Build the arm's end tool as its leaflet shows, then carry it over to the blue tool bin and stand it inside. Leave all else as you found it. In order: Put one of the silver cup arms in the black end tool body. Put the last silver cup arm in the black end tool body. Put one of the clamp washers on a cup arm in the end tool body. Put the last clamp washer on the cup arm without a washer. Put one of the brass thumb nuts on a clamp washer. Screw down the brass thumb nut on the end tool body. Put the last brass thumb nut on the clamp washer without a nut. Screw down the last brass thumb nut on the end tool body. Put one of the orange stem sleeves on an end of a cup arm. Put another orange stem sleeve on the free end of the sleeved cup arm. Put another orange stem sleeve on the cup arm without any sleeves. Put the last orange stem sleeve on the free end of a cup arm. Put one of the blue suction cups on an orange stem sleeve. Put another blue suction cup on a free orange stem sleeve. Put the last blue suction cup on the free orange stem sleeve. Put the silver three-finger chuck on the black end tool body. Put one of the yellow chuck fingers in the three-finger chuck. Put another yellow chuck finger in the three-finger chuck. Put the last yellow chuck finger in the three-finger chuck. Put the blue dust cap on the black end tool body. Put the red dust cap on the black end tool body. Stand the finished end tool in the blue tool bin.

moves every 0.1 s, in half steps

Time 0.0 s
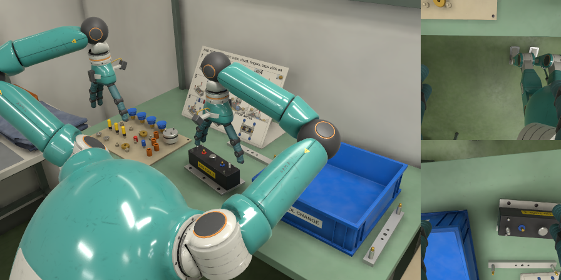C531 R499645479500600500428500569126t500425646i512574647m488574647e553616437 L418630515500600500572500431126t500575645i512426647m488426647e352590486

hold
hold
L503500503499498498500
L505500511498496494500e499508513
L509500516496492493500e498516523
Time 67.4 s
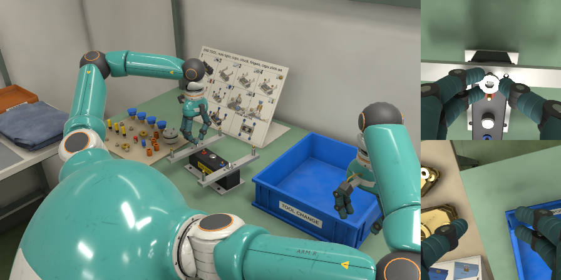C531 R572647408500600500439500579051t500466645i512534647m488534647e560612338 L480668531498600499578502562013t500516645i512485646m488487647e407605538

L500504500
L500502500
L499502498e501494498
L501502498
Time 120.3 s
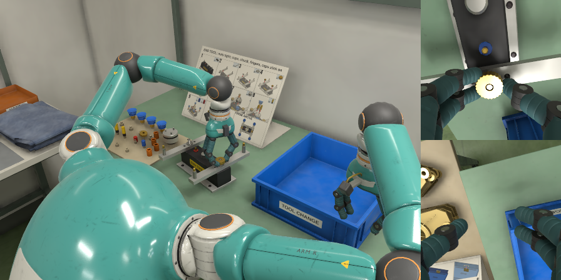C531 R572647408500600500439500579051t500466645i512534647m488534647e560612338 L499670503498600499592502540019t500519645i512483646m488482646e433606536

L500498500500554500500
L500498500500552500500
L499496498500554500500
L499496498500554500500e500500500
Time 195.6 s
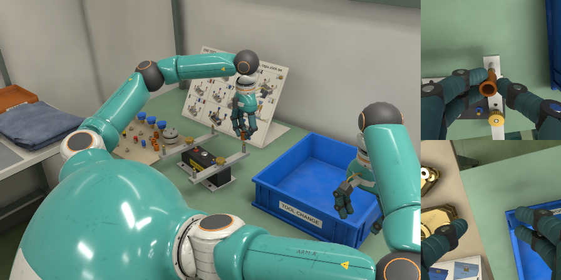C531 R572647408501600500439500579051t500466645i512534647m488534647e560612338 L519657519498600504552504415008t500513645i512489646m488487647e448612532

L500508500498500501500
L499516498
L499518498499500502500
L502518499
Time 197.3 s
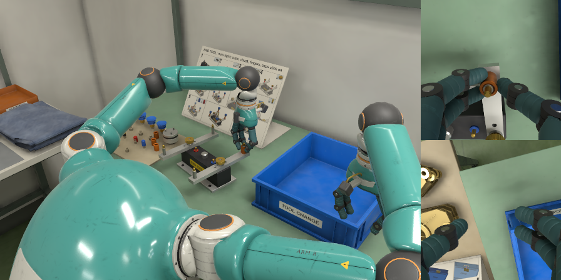C531 R572647408500600500439500579051t500466645i512534647m488534647e560612338 L519669518497600503552504415010t500514645i512488646m488487646e448618534

Lt500502500i500497500m500497500
Lt500503500i500496500m500496500
Lt500505500i500493500m500494500
Lm500496500
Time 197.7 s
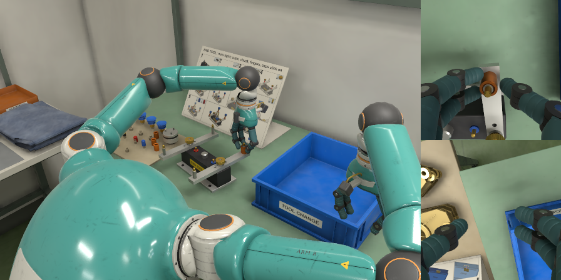C531 R572647408500600500439500579051t500466645i512534647m488534647e560612338 L519669518497600503552504415020t500519645i512483646m488482647e448618534

hold
Lm500499500
Lt500501500i500499500
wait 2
L500490500
L500472500
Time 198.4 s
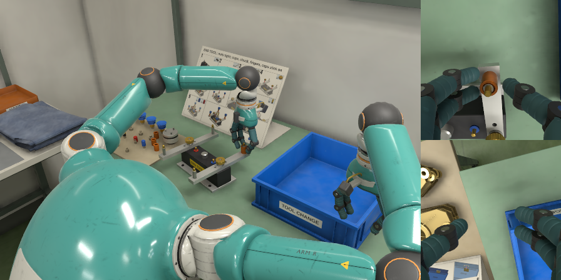C531 R572647408500600500439500579051t500466645i512534647m488534647e560612338 L519669518497600503552504415024t500521645i512480647m488480647e448618534

L490452503500494500500
L472434512499484498500
L440448524499472498500
L407484539499458498500
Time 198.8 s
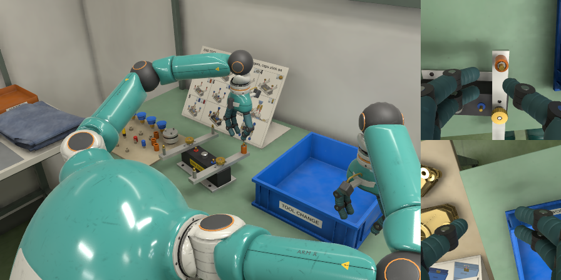C531 R572647408500600500439500579051t500466645i512534647m488534647e560612338 L515658520498600502559503419024t500521645i512480647m488480647e442613535

L388512553498450501500e385496533
L387518557498448501500
L389518557498446499500
L389520559500446500500
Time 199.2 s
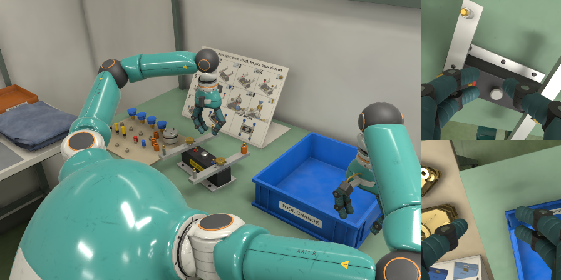C531 R572647408500600500439500579051t500466645i512534647m488534647e560612338 L488660533498600500587502451024t500521645i512480647m488480647e415613541

L389520559500448500500
L389520557500448500500
L387518557500448500500
L385514556499448498500
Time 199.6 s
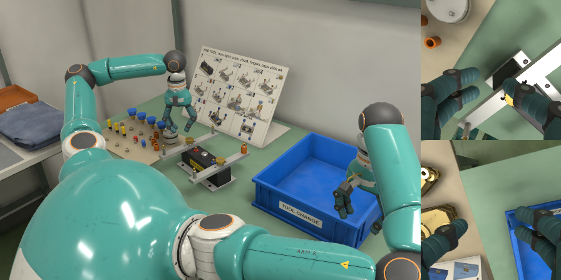C531 R572647408500600500439500579051t500466645i512534647m488534647e560612338 L463665545499600500599501489024t500521645i512480647m488480647e390615538

L391522550499450498500
L409544539500450500500
L438558525501460502500
L472560512502480501500
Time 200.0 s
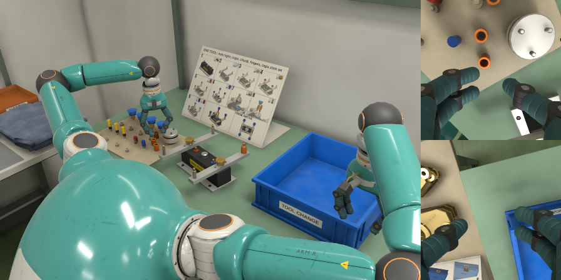C531 R572647408500600500439500579051t500466645i512534647m488534647e560612338 L445672553500600500598500522024t500521645i512480647m488480647e373616531

L492552502500492500500
L498534501500498500500
L500516500
hold
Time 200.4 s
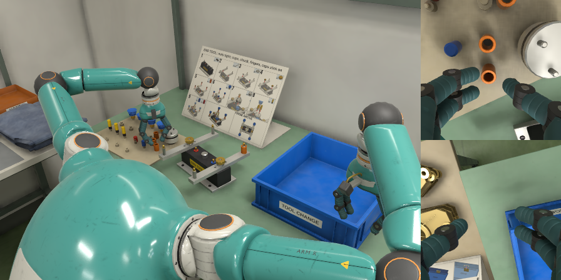C531 R572647408500600500439500579051t500466645i512534647m488534647e560612338 L442681554500600500596500528024t500521645i512480647m488480647e372617530

hold
hold
L498512501
L496526501
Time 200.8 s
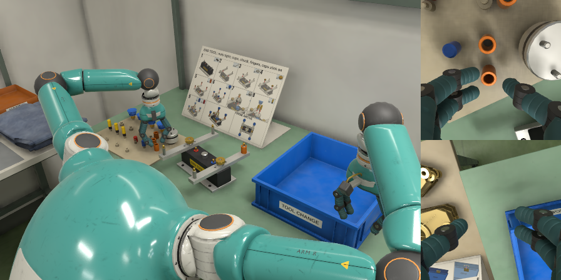C531 R572647408500600500439500579051t500466645i512534647m488534647e560612338 L442683554500600500596500528024t500521645i512480647m488480647e372617531

L496526501
L498518501
L500510500
hold
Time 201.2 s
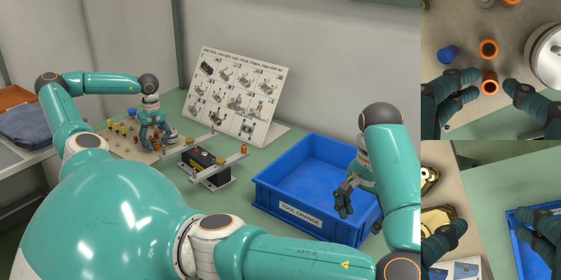C531 R572647408500600500439500579051t500466645i512534647m488534647e560612338 L442687554500600500596500528024t500521645i512480647m488480647e372618531

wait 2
Lt500495500i500505500m500505500
hold
Lt500495500i500505500m500505500
Lt500495500i500505500m500505500
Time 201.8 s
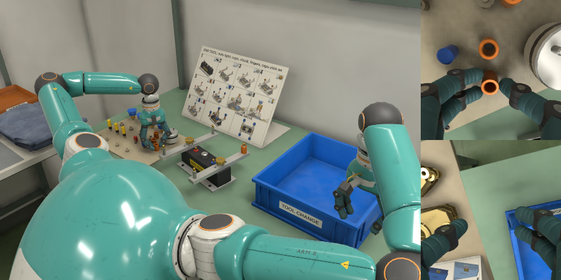C531 R572647408500600500439500579051t500466645i512534647m488534647e560612338 L442687554500600500596500528016t500517645i512484647m488484647e372618531

Lt500495500i500505500m500505500
Lt500499500i500505500m500505500
Lt500497499i500502499m500502499
Lt500493497i500505498m500504498
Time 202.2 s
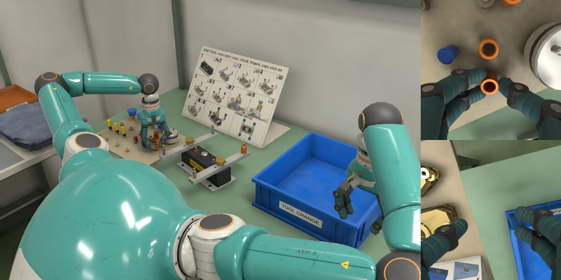C531 R572647408500600500439500579051t500466645i512534647m488534647e560612338 L442686554500600500596500528011t500515646i512487647m488488647e372618531

Lt500488495i500507497m500506497
Li500508497m500507497
Li500509496m500507497
Lt500490496
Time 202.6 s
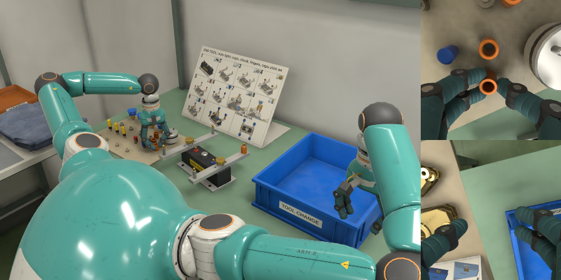C531 R572647408500600500439500579051t500466645i512534647m488534647e560612338 L442687554500600500596500528008t500513645i512487647m488488646e372618531

L501498502
L501494502
L500482500
L498470501
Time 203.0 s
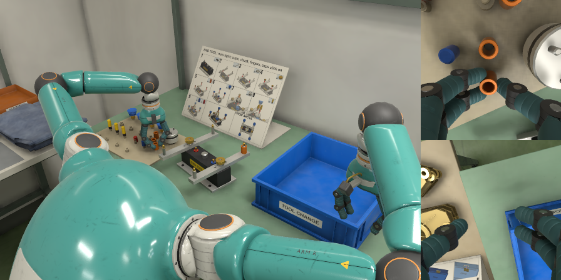C531 R572647408500600500439500579051t500466645i512534647m488534647e560612338 L442685555500600500596500528008t500513645i512487646m488489646e372617531

L500448500
L501422496500502500500
L509412481500512500500
L522422459501526502500
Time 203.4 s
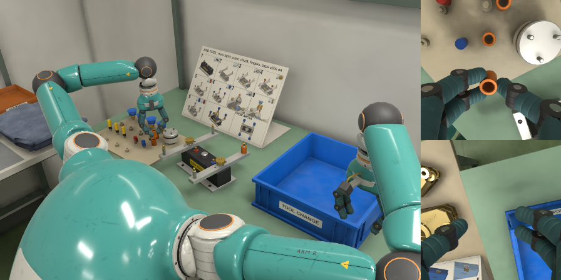C531 R572647408501600500439500579051t500466645i512534647m488534647e560612338 L442670553501600500597499524008t500513645i512487646m488489646e371615530

L533446437499534502500e525486510
L541470423499536502500
L546486415499536502500
L548494415499536502500
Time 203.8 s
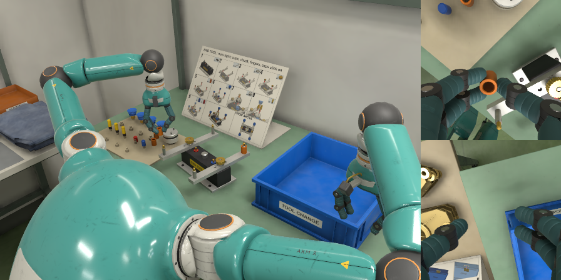C531 R572647408500600500439501579051t500466645i512534647m488534647e560612338 L451661537499600500600501498008t500513645i512487646m488489646e378613533

L549492414500536500500
L549490414500536500500
L551488414499536502500e574484520
L551488414499536502500
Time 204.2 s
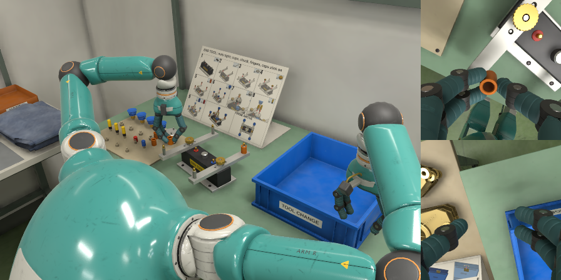C531 R572647408501600500439501579051t500466645i512534647m488534647e560612338 L462659518498600501596503471008t500513645i512487646m488489646e392611537

L553486411500536500500
L551484412500538500500
L548486415498536501500
L546488417498534501500e595480491
